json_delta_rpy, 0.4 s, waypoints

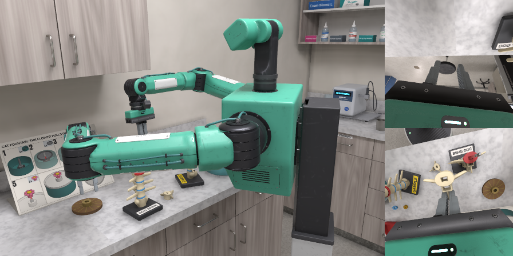R 548 -63 269, -13 6 -99, 44 90 -1, 4. L 623 205 155, -34 31 -89, -67 -74 0, 38. Base. Camera -117 1036 679, 36 -89 -28, -93 -37 -3

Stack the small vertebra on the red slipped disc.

{"right": {"position": {"x": 8.4, "y": 83.6, "z": 4.0}, "rotation": {"roll": 0.4, "pitch": -0.2, "yaw": 1.5}, "grip": 0.00}, "left": {"position": {"x": -0.2, "y": 0.6, "z": -0.3}}, "base": {"forward": 0.0, "left": -0.1, "turn_left": 0.0}}
